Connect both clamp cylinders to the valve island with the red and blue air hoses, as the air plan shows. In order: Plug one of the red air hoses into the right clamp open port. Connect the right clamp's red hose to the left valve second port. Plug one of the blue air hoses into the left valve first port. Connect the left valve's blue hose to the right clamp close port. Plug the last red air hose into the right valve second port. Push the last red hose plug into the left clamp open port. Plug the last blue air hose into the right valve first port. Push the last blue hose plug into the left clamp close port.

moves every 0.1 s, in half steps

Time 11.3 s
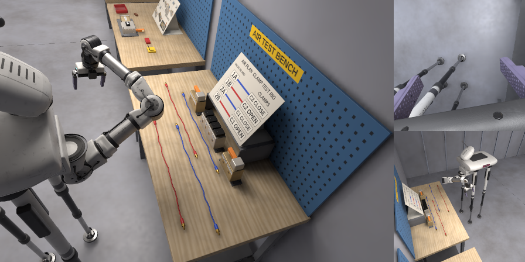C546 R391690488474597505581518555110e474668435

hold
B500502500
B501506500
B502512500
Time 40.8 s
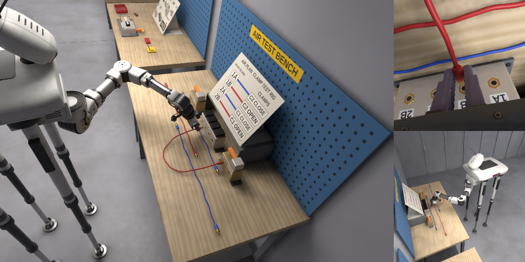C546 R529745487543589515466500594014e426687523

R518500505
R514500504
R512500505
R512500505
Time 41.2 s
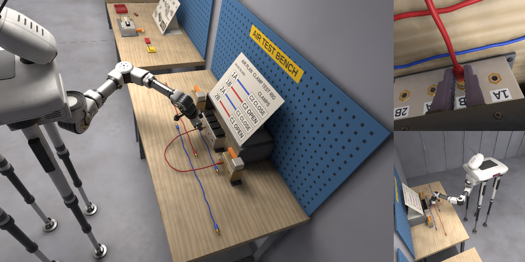C546 R532745488543589515467500594014e428688522

R507500502
hold
hold
R510500505502500499500
R519500507
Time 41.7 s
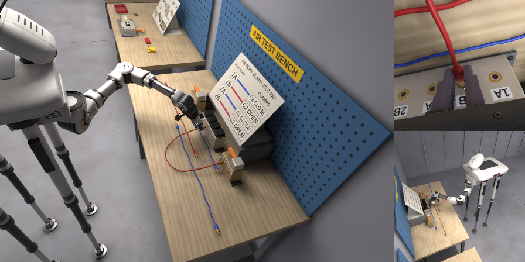C546 R534745488543589516467500594014e429688521

R525500510502500496500
R524500509e507498496
hold
R514498507
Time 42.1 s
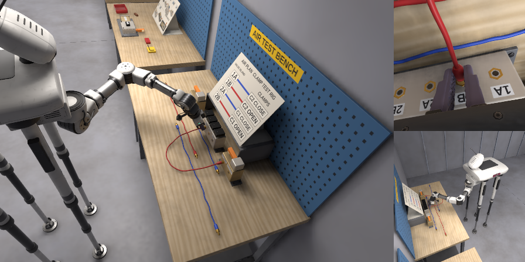C546 R535745489543589516467500594014e430687520

hold
hold
R505500503
R497500500500500497500
R496500498
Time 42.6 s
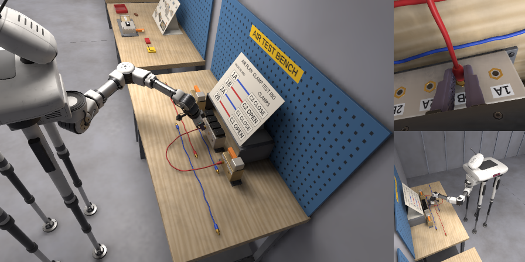C546 R535745489544589516467500594014e430688521

hold
hold
R496498498500500503522
hold
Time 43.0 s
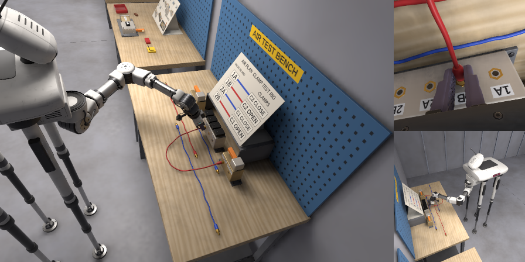C546 R535745489543589516467500594014e430688521

R496500498500500500500
hold
hold
R500500500
hold
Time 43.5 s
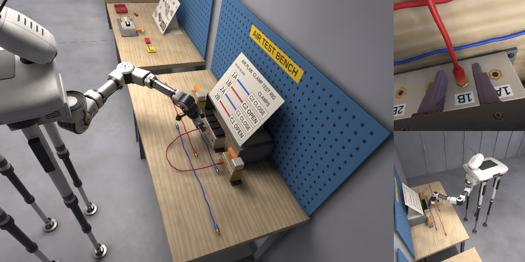C546 R535745488544589516467500594036e429688521

hold
R490480498
R479460494500496500500
R469450495500484500500e484460500
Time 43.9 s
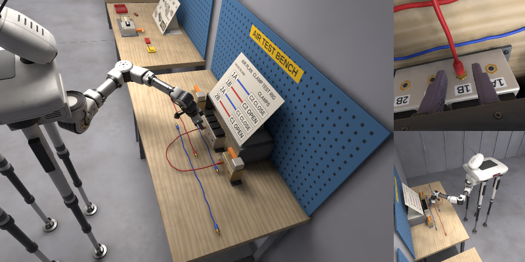C546 R532739488543589517464500593036e428686521

R465452496500472500500
R465460499500464500500
R466472501500462500500
R469482504500464500500
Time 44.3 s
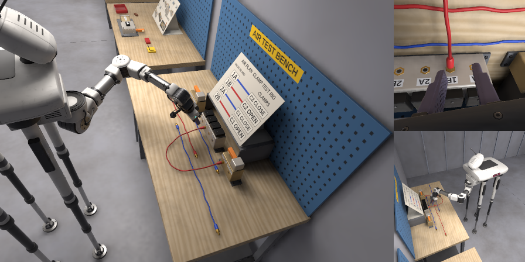C546 R524731488538588527441500581036e426678521

R471488504500464500500
R474492504500464500500e509480489
R474496504501464502500e509480489
R474500504501464502500e511486491
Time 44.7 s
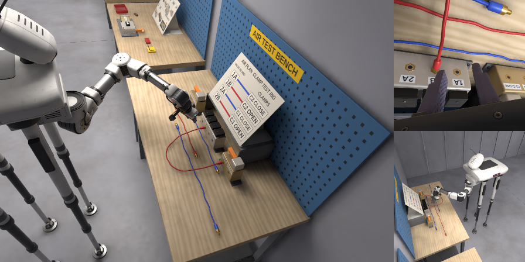C546 R518730489529588537421500562036e427674519

R476502506500462500500e509488492
R474506507500462500500e510494494
R474508507501464502500e510496494
R478508506501464502500
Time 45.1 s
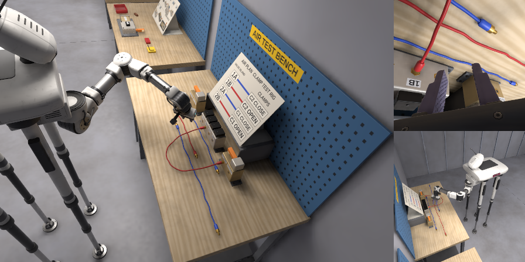C546 R513731490518588544407500537036e429672517

R478510506500464500500
R477514507500464500500
R477514507502464499500
R478516506502462499500
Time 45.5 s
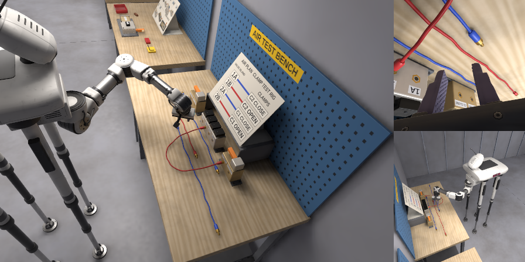C546 R508734492506588548401501510036e432674516

R478518506501462502500e512504495
R478520506500464503500
R481522506500464500500
R483522505500468500500e506494495
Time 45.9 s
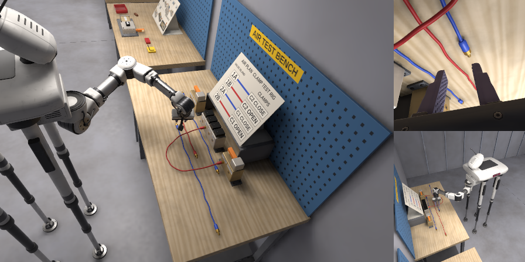C546 R503738493492588547402500483036e434676516

R484522506500472500500e505480490
R487524506500480500500e502490496
R491526508500490500500
R495516504
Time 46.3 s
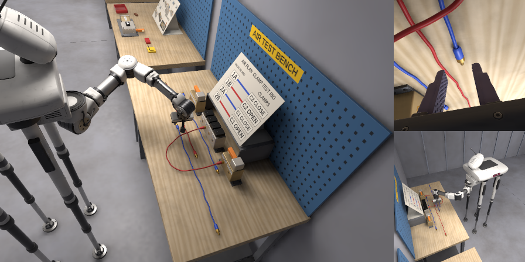C546 R501744494486588546404500471036e435674515

R498504501
R500500500
hold
R500504500
R497522505500496500500
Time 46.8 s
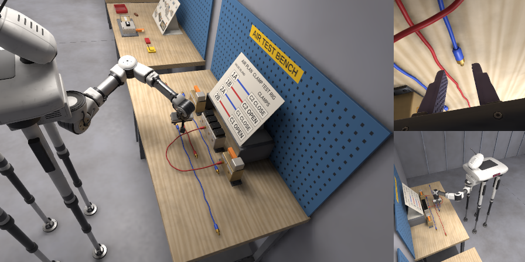C546 R501744494486588546404500471036e435675515

R494542511500492500500
R495550512
R496546511
R497534508e501510502
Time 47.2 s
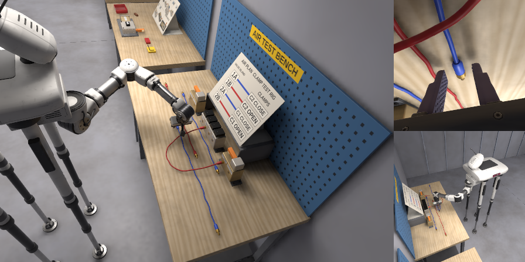C546 R500754497484588545405500467036e435680516

R498520504e500502500
hold
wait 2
R498504501500500500464
R498500501
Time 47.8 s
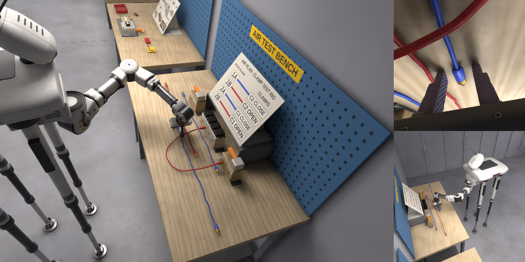C546 R500755497484588546405500467036e435680516

hold
hold
hold
hold
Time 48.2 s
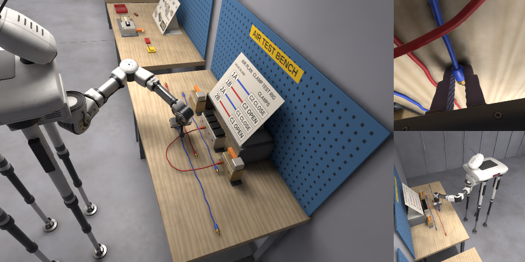C546 R499755497484588546405500467015e435680517

hold
hold
hold
hold
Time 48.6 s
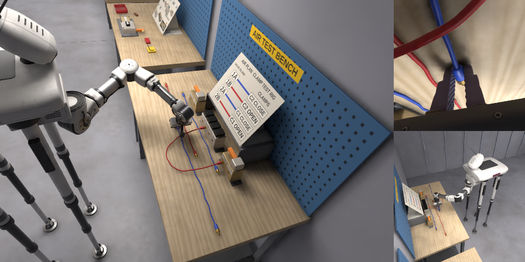C546 R500755497484588546405500467014e435680516

hold
R500482494
R499464490500504500500
R498456489500514500500
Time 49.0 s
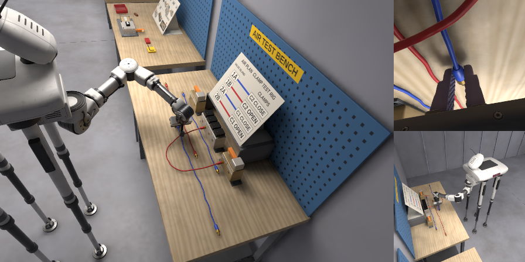C546 R500752496485588546405500469014e434679516

R499454487500524500500
R504458489500532500500
R505466493500534500500e480470502
R506472495498536501500
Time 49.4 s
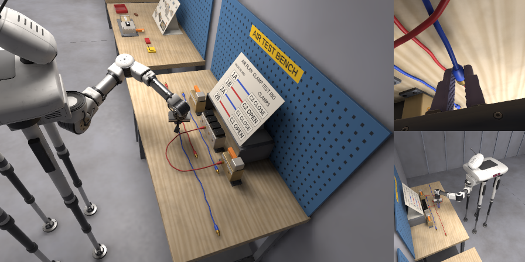C546 R500743494496588548400500490014e431673517

R507476496498536501500
R509482498500536500500
R510486499500536500500
R511490501500536500500e475492508
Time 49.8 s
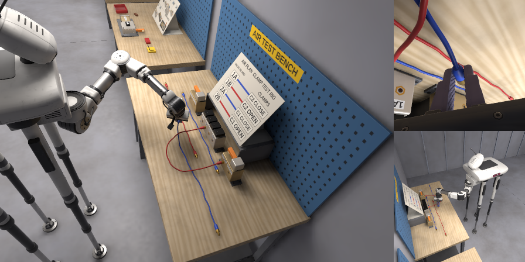C546 R502738494508588547402500518015e426670518

R511492501499536498500e473490508
R511492501500536500500
R511494501500536500500
R513498502500536500500
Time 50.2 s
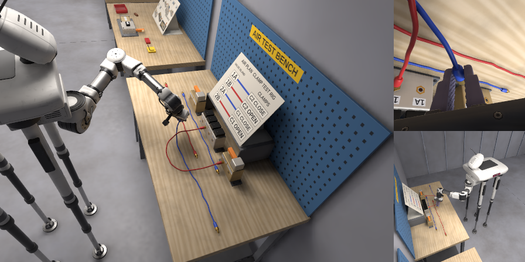C546 R504737494521588543410500544015e420669520

R513500502500536500500
R513500502500536500500
R515502502499536498500e474506510
R517504504499536498500
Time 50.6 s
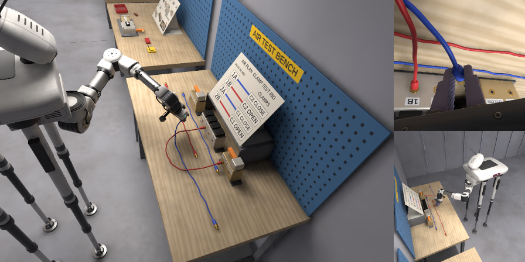C546 R507737494532588536425500567014e415671523

R517504504500536500500
R518506505500536500500
R521510506500536500500
R524512506500536500500e487518509
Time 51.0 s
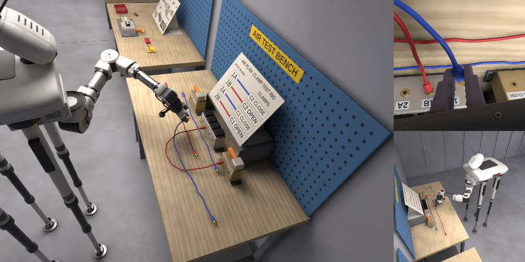C546 R511739495540588526446500584015e411675525

R525514507500536500500e492518507
R528516510500530500500e500522506
R531520510500522500500e508522503
R531518510e516516500
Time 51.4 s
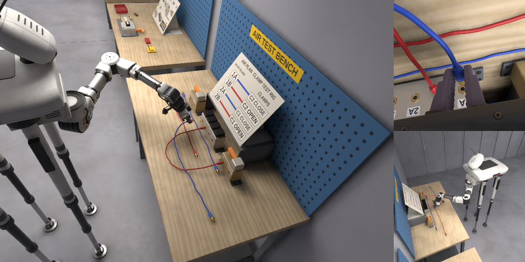C546 R518742497545588516466500594015e411680526

R524516509e517512498
R514508504500500500500
R504502502
hold
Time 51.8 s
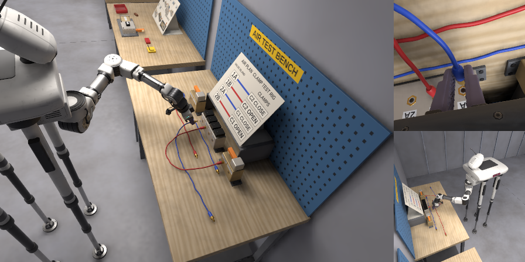C546 R521744498545588516467500595015e413681526

hold
hold
hold
hold
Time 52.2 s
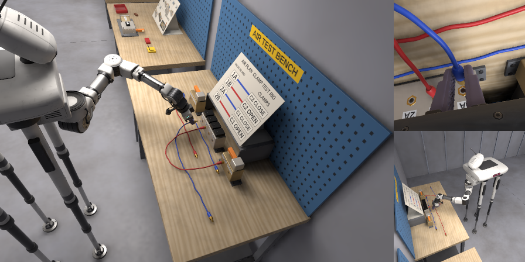C546 R521744498545588516467500595015e413681526

hold
R511502501
R523504499
R527504500
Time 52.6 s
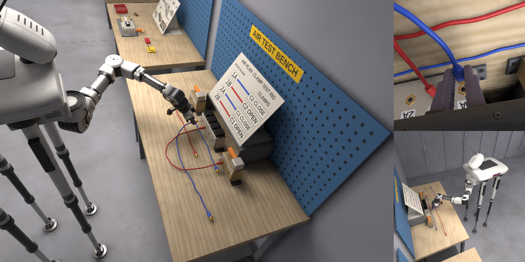C546 R523745498545588516467500595015e416682526

R524502506
R519500507
R515500505
R514500504
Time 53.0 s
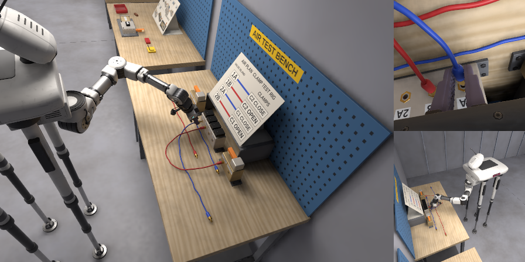C546 R528745499545588516467500595015e419683525

R512498505
R508500503
hold
hold
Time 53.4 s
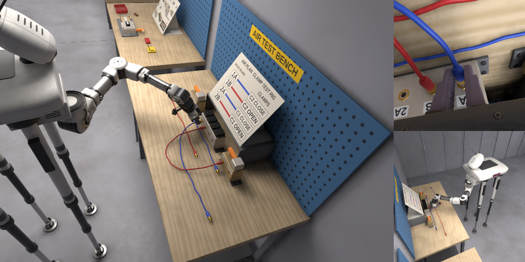C546 R529745500545588516467500595015e420684524

hold
R512500505500500497500
R521500508e512498495
R524500509
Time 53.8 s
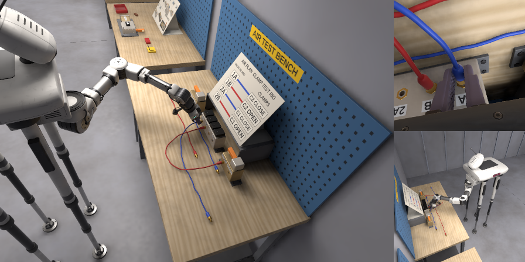C546 R530745500545588515467500595015e421684524

R525500510502500496500
hold
hold
hold
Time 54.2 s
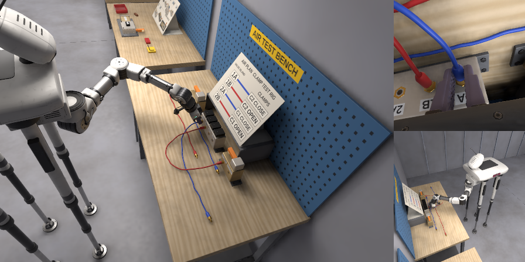C546 R532745500545588515467500595015e422684524

R505500503502500496500
R497500500500500497500
R496500498
R496500498500500500500
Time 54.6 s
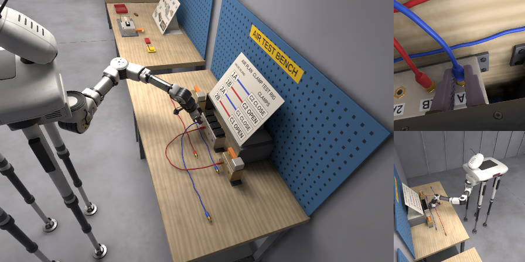C546 R531745500546588516467500595015e421684524

hold
hold
hold
hold
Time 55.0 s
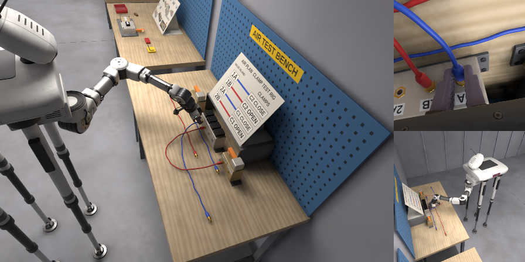C546 R531745500546587516467500595015e421684524

R496500498500500503521
hold
hold
hold
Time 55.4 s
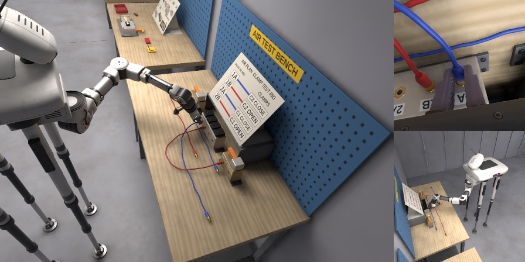C546 R531745500545588516467500595021e421684524

hold
R500498500500500500500
hold
R500500500
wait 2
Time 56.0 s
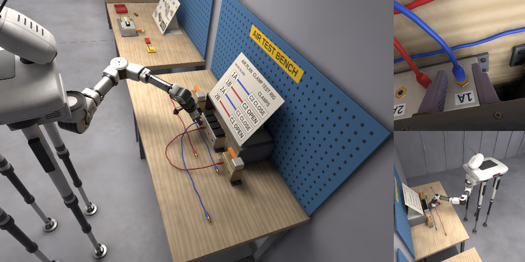C546 R531745500545588516467500595036e421684524

R491480492
R483458480500502500500e486470499
R480444456500514500500
R483442429500526500500
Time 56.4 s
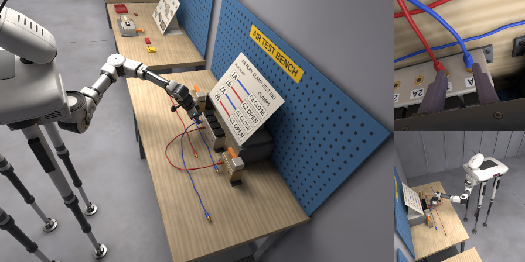C546 R528735493546588512474500597036e419679524

R489452409500534500500
R495464398499538498500e516488491
R500476391499538498500e526488488
R504484390500538500500e536494484
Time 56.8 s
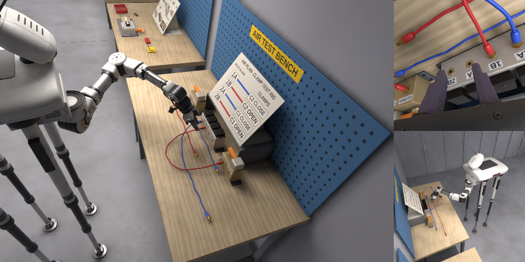C546 R526728471549587499502500600036e422676522

R507490387500538500500e545504482
R509496386499538498500e548506479
R510500387499538498500
R510504387499536498500
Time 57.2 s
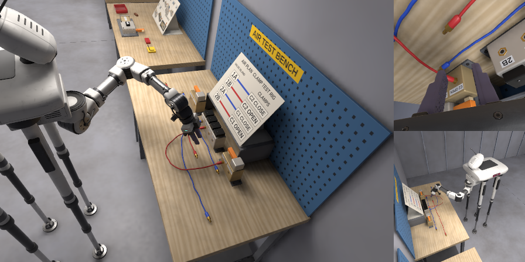C546 R528727446547587485530500595036e433677517

R513506387499536498500e562512464
R514508389499536498500e562514461
R514510389499536498500e565516453
R514514389499536498500e564522452
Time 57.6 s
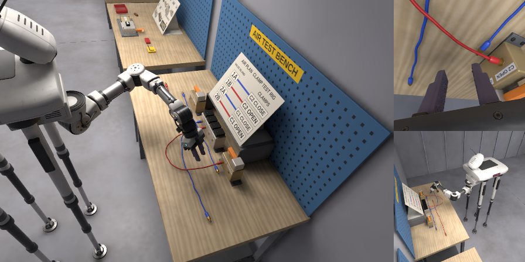C546 R531730421542587472555500584036e447680508

R514516389499536498500e563524447
R514518389499536498500e563524439
R516520390499536498500e559526437
R514520392499536498500e558528430
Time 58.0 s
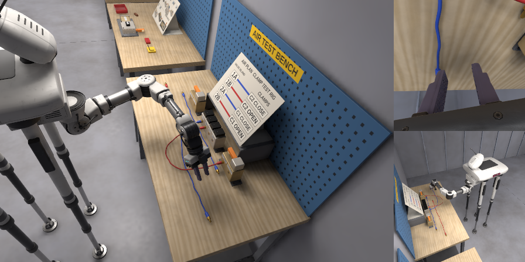C546 R534734397533586462575500566036e460685495

R515524393499536498500e556530424
R514528395499536498500e549532425
R513528406499532498500
R512526420499526498500
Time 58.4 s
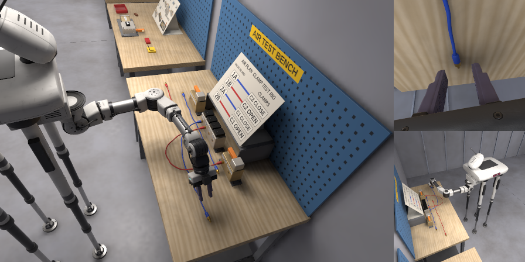C546 R537740376522586454590500544036e471692478

R512526441499516498500
R508524461
R504514480
hold
